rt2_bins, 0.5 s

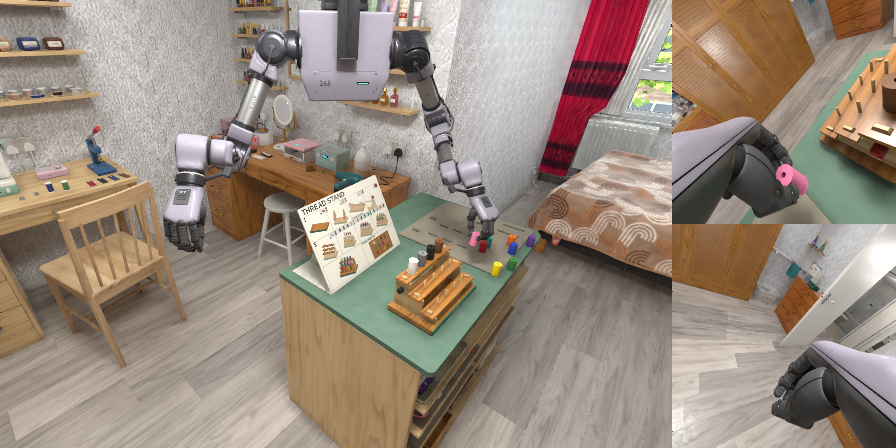R 530 -410 1057, 0 0 -100, 99 -14 0, 3, tips 15 37 125, 21 56 125, 5 55 125, -12 57 122, -30 57 109. L 288 445 889, -5 0 -100, -94 -35 5, 22, tips 15 -28 124, 22 -64 125, 5 -65 125, -12 -41 59, -27 -39 53. Base. Camera 1251 -177 1510, -86 11 -49, 12 99 2

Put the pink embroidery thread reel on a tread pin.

0 128 128 128 128 128 128 244 128 128 128 128 128 128 128 128 128 128 128 128 128 128 128 173 67 145 127 123 57 236 128 128 128 128 128 128 128 128 128 128 128 128 128 128 128 128 128 128
